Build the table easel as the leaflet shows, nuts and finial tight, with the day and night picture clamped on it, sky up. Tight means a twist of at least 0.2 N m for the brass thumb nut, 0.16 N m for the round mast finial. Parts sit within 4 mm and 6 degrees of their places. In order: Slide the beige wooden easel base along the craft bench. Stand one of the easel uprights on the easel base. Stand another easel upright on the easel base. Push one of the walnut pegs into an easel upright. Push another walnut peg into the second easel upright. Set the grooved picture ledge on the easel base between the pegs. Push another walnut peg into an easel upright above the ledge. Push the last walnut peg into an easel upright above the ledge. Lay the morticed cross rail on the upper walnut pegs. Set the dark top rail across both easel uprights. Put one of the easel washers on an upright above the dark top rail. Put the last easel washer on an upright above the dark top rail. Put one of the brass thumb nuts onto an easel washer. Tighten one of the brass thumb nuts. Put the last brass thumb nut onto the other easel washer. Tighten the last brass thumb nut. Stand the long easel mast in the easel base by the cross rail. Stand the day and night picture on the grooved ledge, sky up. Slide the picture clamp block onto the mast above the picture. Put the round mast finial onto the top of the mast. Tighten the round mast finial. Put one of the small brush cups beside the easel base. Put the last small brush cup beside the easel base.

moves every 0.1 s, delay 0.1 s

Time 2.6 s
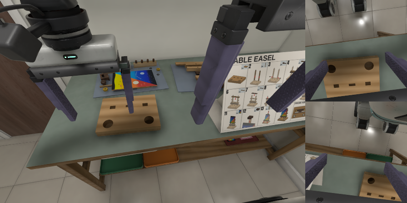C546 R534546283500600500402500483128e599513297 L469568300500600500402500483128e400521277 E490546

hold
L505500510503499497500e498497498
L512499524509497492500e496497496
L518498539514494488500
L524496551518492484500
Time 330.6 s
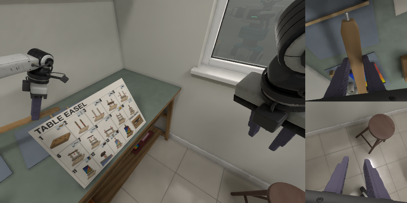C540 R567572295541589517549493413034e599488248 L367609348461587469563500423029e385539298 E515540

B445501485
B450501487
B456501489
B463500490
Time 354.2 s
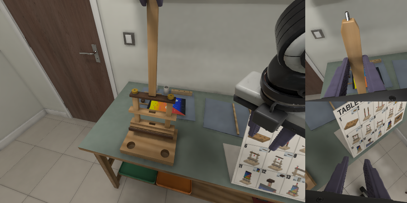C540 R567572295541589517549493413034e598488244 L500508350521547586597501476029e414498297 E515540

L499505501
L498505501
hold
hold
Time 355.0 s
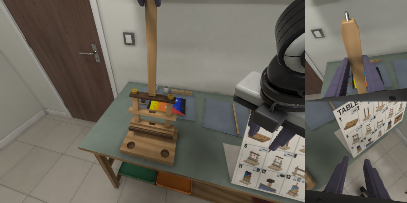C540 R567572295541589517549493413034e598488244 L498508350521548585597500476029e413499297 E515540

hold
L499505503
hold
L498505503
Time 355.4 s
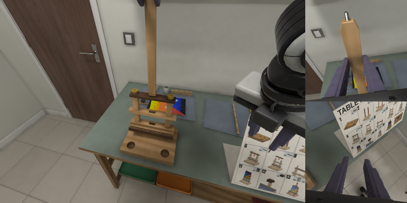C540 R567572295541589517549493413034e598488244 L498508351522548585597499476029e412499297 E515540

hold
L499505503
hold
L500505503
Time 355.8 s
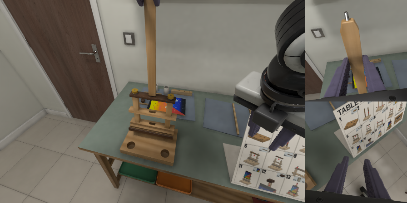C540 R567572295541589517549493413034e598488244 L498508351522548585597499476029e412499297 E515540

L499505504
L500505504
hold
hold
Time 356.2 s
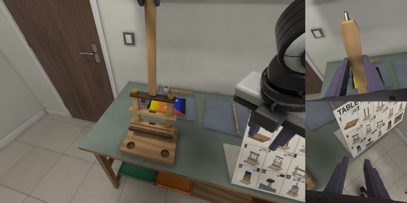C540 R567572295541589517549493413034e598488244 L498508352522548585597499476029e412499297 E515540

L500505503
L500504504
hold
L501505502
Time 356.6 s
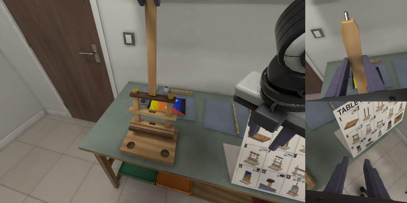C540 R567572295541589517549493413034e598488244 L498508352521548585597500476029e413499298 E515540

L501505502
L501505502
L501504502
L501504502
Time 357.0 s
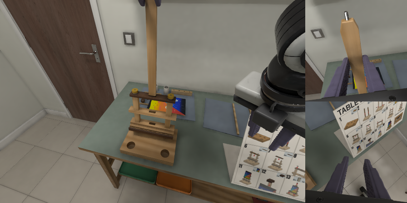C540 R567572295541589517549493413034e598488244 L499508353521548585597500476029e413499298 E515540

L501505502
L502505501
hold
L501504501
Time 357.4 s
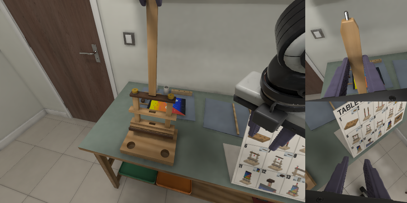C540 R567572295542589517549493413034e598488244 L499508353521548585597500476029e414499298 E515540

L502504501
L502504500
hold
L502505499
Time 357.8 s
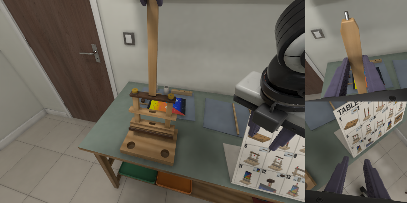C540 R567572295542589517549493413034e598488244 L500508352521548585597501476029e414499298 E515540

L503504499
hold
L502505500
L501505499
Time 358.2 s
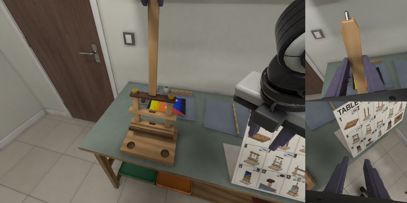C540 R567572295541589517549493413034e598488244 L500508352520548585597501476029e415498298 E515540

L501504499
L502504499
hold
L501505499
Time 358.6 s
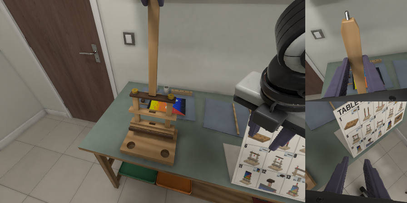C540 R567572295542589517549493413034e598488244 L500508351520548586597501476029e415498298 E515540

hold
L500504499
hold
L500505499
hold
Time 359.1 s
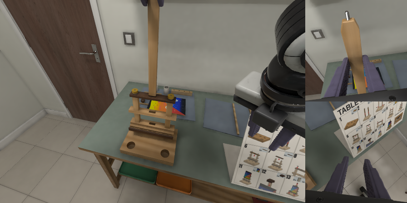C540 R567572295541589517549493413034e598488244 L500508351521548586597501476029e415498298 E515540

hold
L500504499
L500505499
L500505500
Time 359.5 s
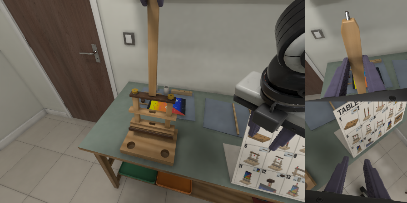C540 R567572295541589517549493413034e598488244 L500508350521547586597501476029e414498297 E515540

L499505500
hold
hold
L499505501
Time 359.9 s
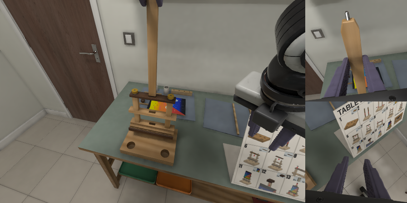C540 R567572295541589517549493413034e598488244 L499508350521547586597500476029e414498297 E515540

L498505500
hold
L499505501
L499505502
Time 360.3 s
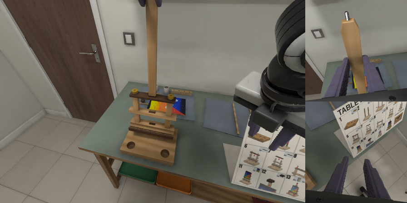C540 R567572295542589517549493413034e598488244 L499508350521547585597500476029e413499297 E515540

L499505502
L498505502
hold
L499505502
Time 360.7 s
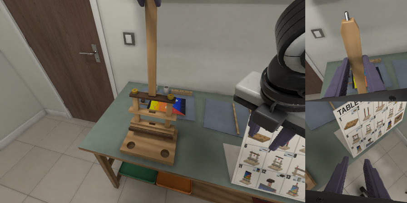C540 R567572295541589517549493413034e598488244 L498508350521548585597500476029e413499297 E515540

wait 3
L500503501
L500502502
L501502505497499502500
L502502507496499502500
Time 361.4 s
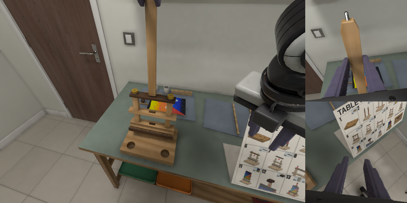C540 R567572295541589517549493413034e598488244 L498508351521548585597500476029e413499297 E515540

L503502507496499502500
L503503506497500502500
L501503503498500501500
hold
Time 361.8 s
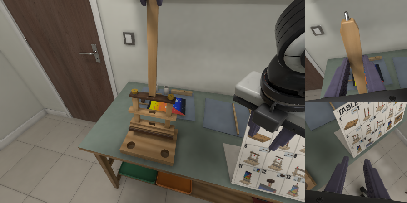C540 R567572295542589517549493413034e598488244 L500508353519552583597501477029e416498298 E515540

L500503501
hold
hold
L500501501
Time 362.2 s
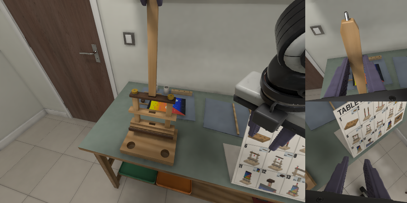C540 R567572295541589517549493413034e598488244 L500508354519553583597501477029e416498298 E515540

hold
L500500499
L500501498
hold
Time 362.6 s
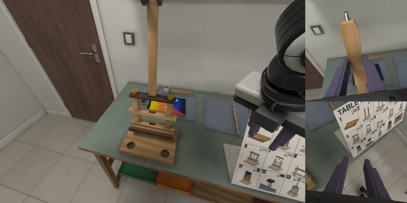C540 R567572295541589517549493413034e598488244 L500508353519553583597501477029e416498298 E515540

hold
hold
L500499500
L500497500
hold
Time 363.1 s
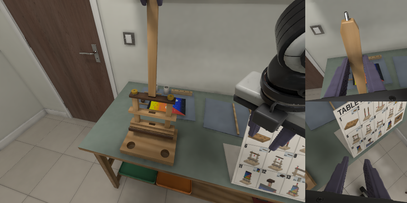C540 R567572295541589517549493413034e598488244 L500507353519553582597501477029e416498298 E515540

hold
L500499499
L499499498
hold
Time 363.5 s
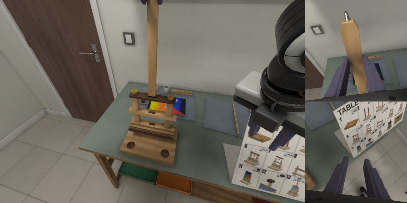C540 R567572295541589517549493413034e598488244 L500507353519553582597501477029e416498298 E515540

hold
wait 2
L501500500
L502500500
L501502500
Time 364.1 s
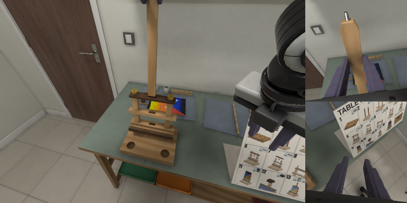C540 R567572295541589517549493413034e598488244 L500507353519553582597501477029e416498298 E515540

L500504500
L500505500
L500505500
L500505500
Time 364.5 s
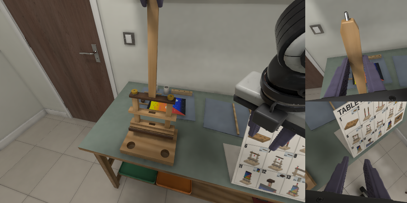C540 R567572295541589517549493413034e598488244 L500509353519553582597501477029e416498298 E515540

L500505500
L500505500
L500504500
L500503500
